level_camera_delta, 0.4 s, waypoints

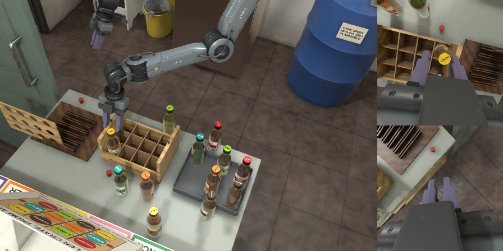R -330 1009 1167, -34 92 -21, -52 0 85, 15. L -214 1045 770, -10 94 -32, -95 0 32, 39. Base. Camera 2134, 5 80 60, 100 -6 0

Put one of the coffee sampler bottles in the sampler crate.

R501500500 L635494444499475500507 B500500500
